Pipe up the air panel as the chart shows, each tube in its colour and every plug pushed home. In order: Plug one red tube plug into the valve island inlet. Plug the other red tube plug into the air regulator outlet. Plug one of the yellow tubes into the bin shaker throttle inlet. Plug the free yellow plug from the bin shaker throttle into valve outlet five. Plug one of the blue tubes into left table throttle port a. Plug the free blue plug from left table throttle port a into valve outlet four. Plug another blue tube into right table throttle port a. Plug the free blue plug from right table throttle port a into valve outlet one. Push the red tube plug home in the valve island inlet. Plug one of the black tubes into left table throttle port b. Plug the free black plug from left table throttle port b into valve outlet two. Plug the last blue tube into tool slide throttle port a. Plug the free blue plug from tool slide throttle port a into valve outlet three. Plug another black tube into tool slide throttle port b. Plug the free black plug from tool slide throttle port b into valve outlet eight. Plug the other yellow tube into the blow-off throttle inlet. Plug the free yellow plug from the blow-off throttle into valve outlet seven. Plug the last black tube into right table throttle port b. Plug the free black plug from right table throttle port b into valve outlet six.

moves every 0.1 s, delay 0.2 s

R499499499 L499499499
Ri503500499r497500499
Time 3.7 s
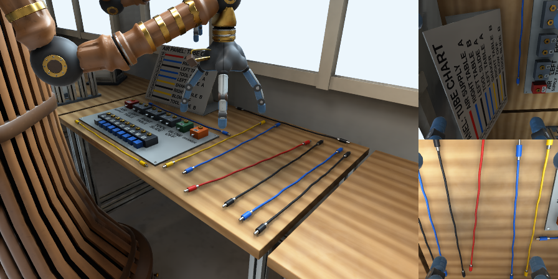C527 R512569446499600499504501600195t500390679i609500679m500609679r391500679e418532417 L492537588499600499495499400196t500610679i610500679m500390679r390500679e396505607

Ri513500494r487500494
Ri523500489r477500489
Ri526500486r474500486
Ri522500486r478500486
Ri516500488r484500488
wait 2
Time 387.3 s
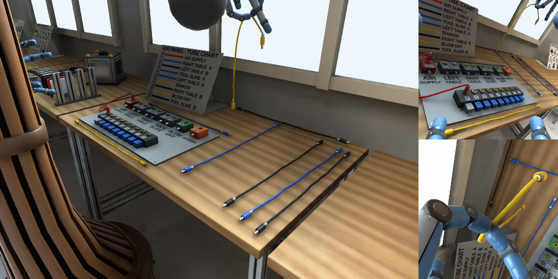C527 R539514520540584537414549483000t500491665i623500675m499510665r385500677e497500400 L337564543598498518504405468196t500610679i610500679m500391679r391500679e287495455

hold
hold
hold
hold
hold
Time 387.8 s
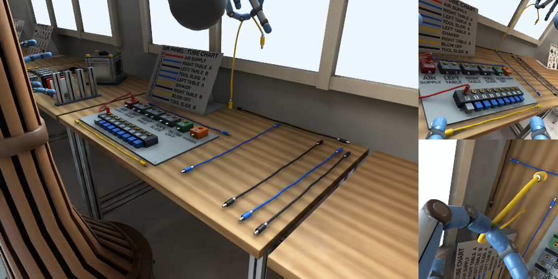C527 R539514520540584537414549483000t500491665i623500675m499510665r385500677e497500400 L337564543598498518504405468196t500610679i610500679m500391679r391500679e287495455

hold
hold
hold
hold
hold
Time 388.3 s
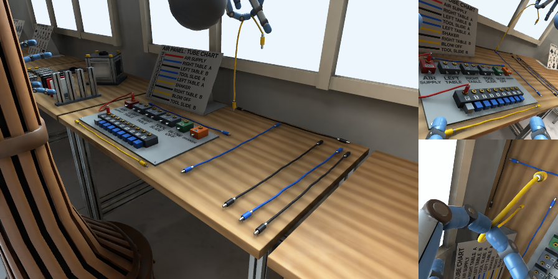C527 R539514520540584537414549483000t500491665i623500675m499510665r385500677e497500400 L337564543598498518504405468196t500610679i610500679m500391679r391500679e287495455

hold
hold
hold
hold
hold
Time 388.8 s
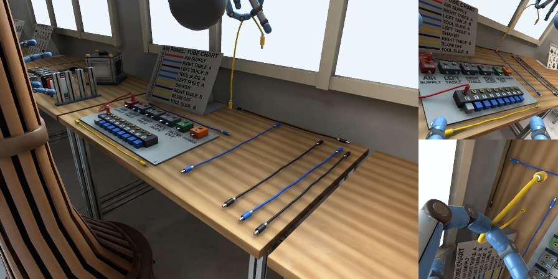C527 R539514520540584537414549483000t500491665i623500675m499510665r385500677e497500400 L337564543598498518504405468196t500610679i610500679m500391679r391500679e287495455

hold
hold
hold
hold
R499499497501503501500
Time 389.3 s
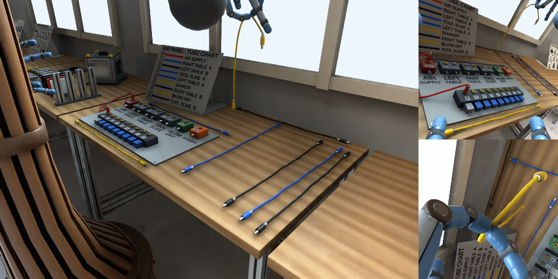C527 R539514520540584537414549483000t500491665i623500675m499510665r385500677e497500400 L337564543598498518504405468196t500610679i610500679m500391679r391500679e287495455

R499500494502506502500
R498500490502510504500
R498500487503512505500e487512501
R498500486503513505500
R498500486503513504500
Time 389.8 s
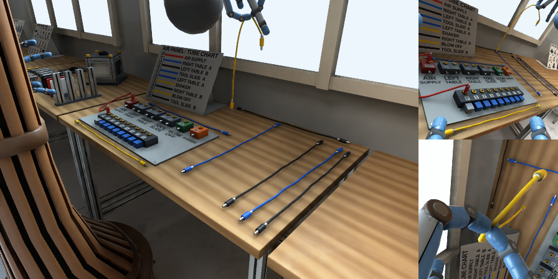C527 R539514517541584536412546492000t500491665i623500675m499510665r385500677e495502400 L337564543598498518504405468196t500610679i610500679m500391679r391500679e287495455

R498500486503513504500
R499501486503513505500
R499502487503513505500e493504496
R499502487503513505500e498497491
R499501486503513505500
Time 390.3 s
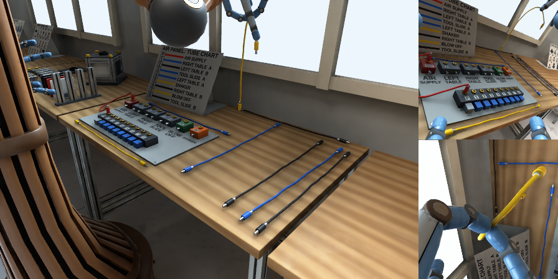C527 R539515509541585531409538517000t500491665i623500675m499510665r385500677e488509400 L337564543598498518504405468196t500610679i610500679m500391679r391500679e287495455

R498501486503513505500e497498491
R498501487503513505500e502493487
R499501488503513505500e504489486
R499501488503513505500e502491487
R499501486503513504500e497497490
